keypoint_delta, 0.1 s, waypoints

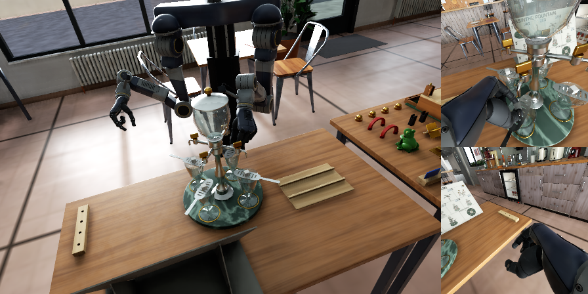R -463 586 972, 50 71 -50, -70 -1 -71, 16, tips 15 25 124, 15 69 126, 6 43 74, -10 40 66, -22 39 59. L -11 596 787, -44 88 -16, -33 0 94, 4, tips 16 -33 124, 16 -59 126, 7 -44 65, -10 -43 57, -22 -41 52. Base. Camera 765, -6 61 79, 99 10 0

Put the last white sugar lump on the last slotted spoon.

R501500499503500503497500497t500499500i500500500m500500500r500500500l500500500 L496506501501499496498499504t501493498i501508497m500500500r500501501l501501501 B500500500
